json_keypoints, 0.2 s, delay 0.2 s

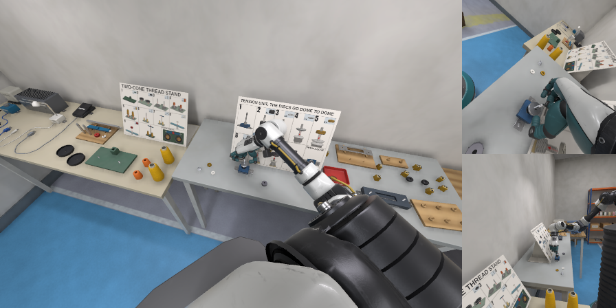R 429 -347 58, -4 1 -100, 67 74 -2, 27, tips 16 18 107, 16 76 108, 6 43 74, -10 40 66, -21 39 59. Base. Head -32 50. Camera 57 -46 688, 54 -34 -77, -53 -85 0
{"arm": {"points": [433.7, -347.7, 177.7, 413.2, -364.3, 58.3, 444.9, -329.7, 57.2], "thumb": [15.9, 17.7, 106.5], "index": [16.1, 76.2, 107.8], "middle": [6.0, 43.3, 74.1], "ring": [-9.6, 40.2, 65.8], "little": [-21.3, 38.8, 59.3]}, "base": [0.0, 0.0, 0.000], "head": [-0.560, 0.873]}

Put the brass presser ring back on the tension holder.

{"arm": {"points": [433.9, -348.3, 207.9, 413.2, -365.0, 88.5, 445.1, -330.0, 87.5], "thumb": [16.4, 17.2, 107.0], "index": [16.1, 76.9, 108.0], "middle": [5.7, 43.4, 73.8], "ring": [-9.7, 40.1, 65.8], "little": [-21.1, 38.8, 59.3]}, "base": [-0.1, -0.1, 0.000]}
